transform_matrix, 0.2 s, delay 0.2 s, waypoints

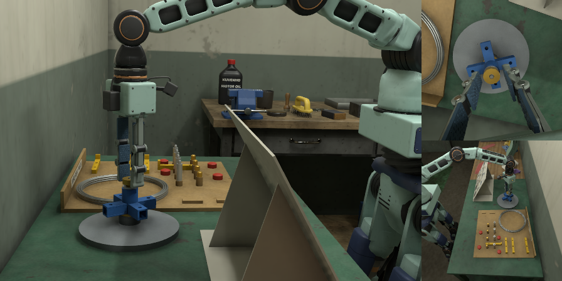R 683 180 974, 0 1 -100, -52 85 1, 42. Base. Camera 640 1147 1249, -12 -97 -21, -99 11 4
matrix: -0.855 -0.519 -0.002 0.683 -0.519 0.855 0.011 0.180 -0.004 0.011 -1.000 0.974; gripper: 0.042
base: 0.000 0.000 0.000

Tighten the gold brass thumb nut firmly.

matrix: -0.507 -0.862 -0.001 0.683 -0.862 0.507 0.011 0.180 -0.009 0.006 -1.000 0.974
